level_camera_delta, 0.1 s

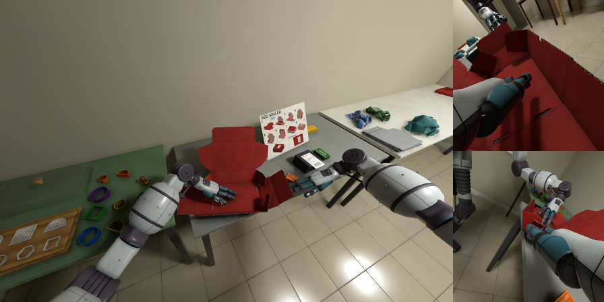R 427 680 436, -13 99 -1, -99 -13 -6, 35, tips 72 128 92, 38 177 119, 6 189 127. L -84 744 431, -1 100 2, -100 -1 -10, 35, tips 72 -128 91, 38 -178 119, 6 -190 125. Base. Head 0 42. Camera 1515, 0 67 74, 100 0 0

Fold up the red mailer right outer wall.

R490488506500500500501t500500500i500500500m499502498 L497507499498500507485t500500500i500500500m500512512 B500500500
